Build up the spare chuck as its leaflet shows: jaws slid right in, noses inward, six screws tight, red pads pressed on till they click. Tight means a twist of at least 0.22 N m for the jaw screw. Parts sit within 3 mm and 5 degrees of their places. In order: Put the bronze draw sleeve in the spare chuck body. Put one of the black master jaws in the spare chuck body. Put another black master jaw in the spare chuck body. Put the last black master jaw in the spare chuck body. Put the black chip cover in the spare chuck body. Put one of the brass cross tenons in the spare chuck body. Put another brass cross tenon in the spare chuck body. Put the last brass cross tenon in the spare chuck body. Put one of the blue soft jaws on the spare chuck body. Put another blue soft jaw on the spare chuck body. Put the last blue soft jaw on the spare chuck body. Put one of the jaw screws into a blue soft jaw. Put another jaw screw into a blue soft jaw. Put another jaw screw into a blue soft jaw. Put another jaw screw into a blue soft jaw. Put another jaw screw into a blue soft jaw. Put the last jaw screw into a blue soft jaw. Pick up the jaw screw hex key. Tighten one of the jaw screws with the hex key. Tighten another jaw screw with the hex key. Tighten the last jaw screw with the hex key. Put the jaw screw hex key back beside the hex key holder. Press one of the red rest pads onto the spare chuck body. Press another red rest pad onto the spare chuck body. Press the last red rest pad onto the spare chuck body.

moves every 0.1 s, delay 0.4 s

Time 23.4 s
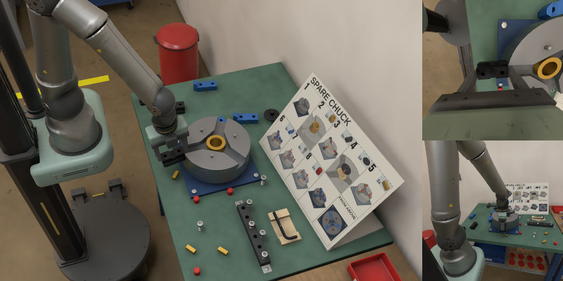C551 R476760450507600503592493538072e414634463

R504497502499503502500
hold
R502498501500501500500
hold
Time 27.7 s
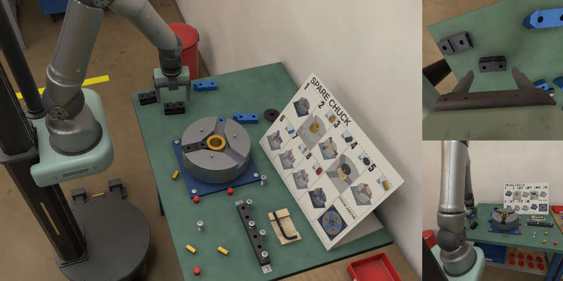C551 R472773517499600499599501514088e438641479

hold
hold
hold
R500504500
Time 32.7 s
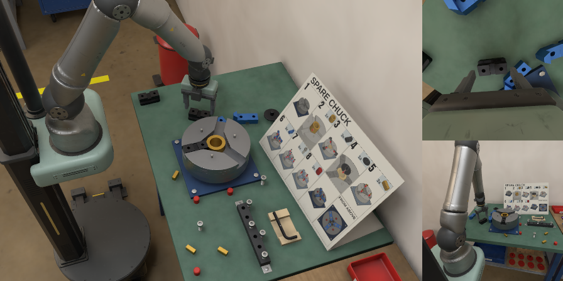C551 R495775509500600500596500473079e448646476

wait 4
R500505500
R500509500500499500500
R500510501500498500500
R499508501500498500500
R500505500
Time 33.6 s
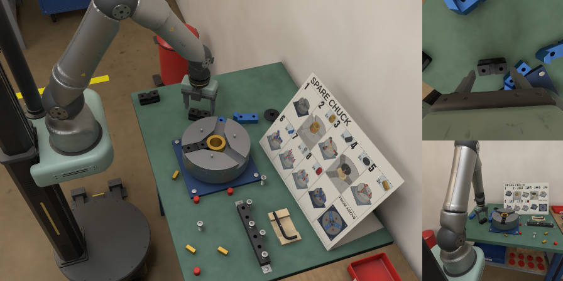C551 R495775509500600500596500473079e448646477

hold
hold
R500500500500500500460
R500500500500500500460
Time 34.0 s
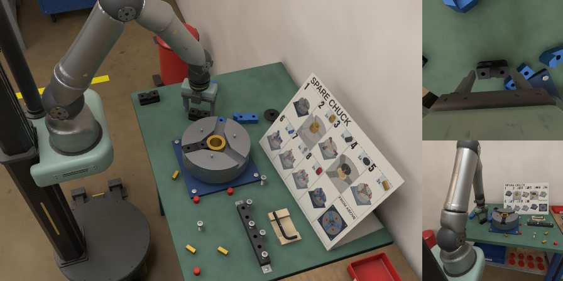C551 R495779509500600500597500475079e451648477

R500500500500500500460
R500500500500500500490
R500500500500500500490
R500500500500500500490
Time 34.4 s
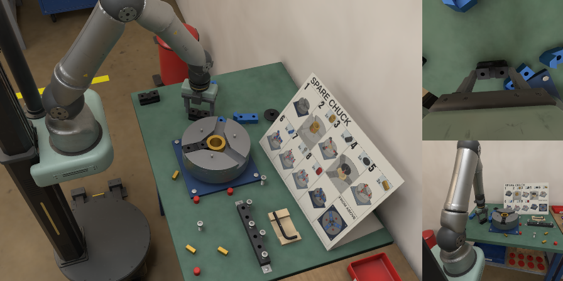C551 R495779509500600500597500475072e451648477

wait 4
R500492500
R500483500
R502467499500503500500
R505454498499509499500
R511455496499521498500
R517464494499532498500
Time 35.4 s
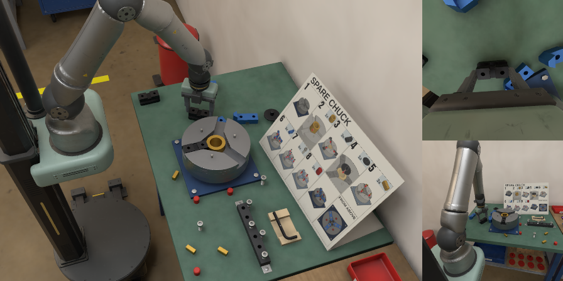C551 R495777509500600500597500475072e450647477

R521478491499538498500
R521489491498540498500
R521495491498541498500
R521495491497541498500
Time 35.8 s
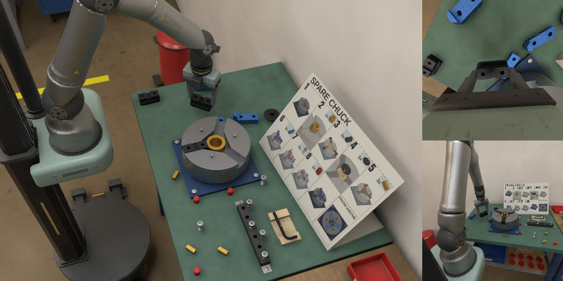C551 R498760507502600499588498453072e439641476

R519494490497539498500
R518496491497537499500
R515504493498531500500
R512512495498523500500
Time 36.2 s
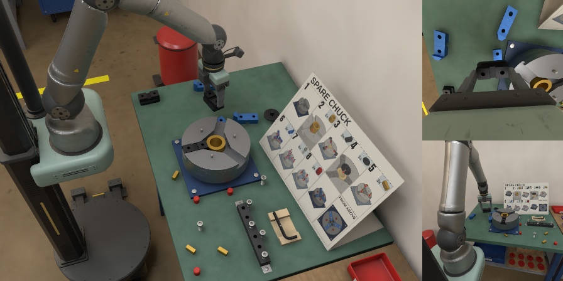C551 R508755503502600494538494408072e440642479

R506514497499513499500
R502511499
R499505500
hold
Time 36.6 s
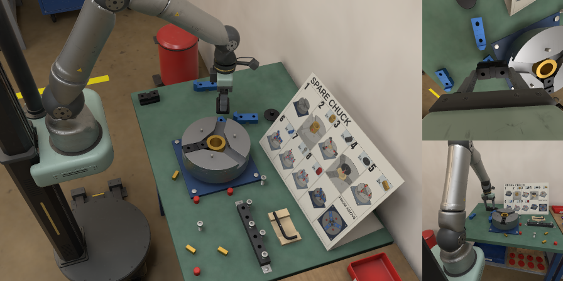C551 R515756500499600490495490401072e445644482

R500498500
hold
hold
hold
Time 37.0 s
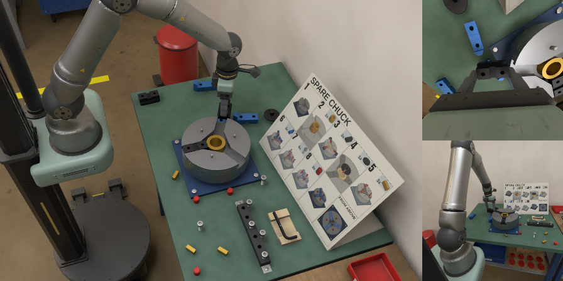C551 R516760499499599490488490401072e448647483

hold
R499499499
R499499497
R499498496
R499498495
R499499495
R499499496
R499499497
